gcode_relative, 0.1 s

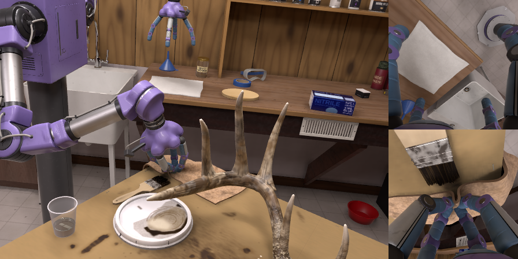R 591 -356 28, 31 27 -91, 3 96 29, 3, tips 0 -8 177, 13 8 177, 2 14 180, -13 -1 180. L 444 406 297, 0 0 -100, 0 -100 0, 195, tips 0 110 179, 110 0 179, 0 -110 179, -110 0 179. Camera 698 -1289 583, -5 91 -41, 99 10 9

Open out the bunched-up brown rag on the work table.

T1 G91 G1 X-1.0 Y-1.2 Z4.8 A0.0 B0.0 C0.0 S0.0
T2 G91 G1 X-0.1 Y0.0 Z0.0
